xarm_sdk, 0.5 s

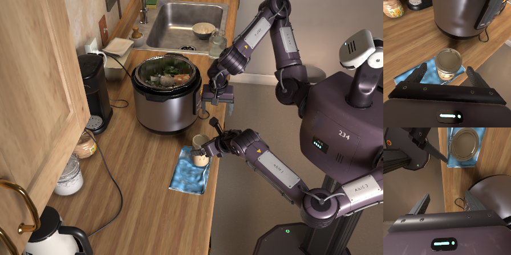R 253 -424 1094, -10 -11 -99, 74 -67 0, 88. L 359 -361 1019, 3 -74 -67, -100 -3 0, 100. Camera 1033 453 2079, -44 -59 -67, -80 60 0
right.set_servo_cartesian([252.6, -423.7, 1093.8, 180.0, 8.4, 47.6])
right.set_gripper_position(681)
left.set_servo_cartesian([359.1, -361.4, 1018.5, -179.7, -47.9, -88.3])
left.set_gripper_position(772)

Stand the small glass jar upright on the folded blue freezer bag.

right.set_servo_cartesian([252.7, -424.0, 1093.8, 180.0, 8.4, 47.5])
left.set_servo_cartesian([369.7, -320.2, 1066.5, -179.7, -47.9, -88.4])
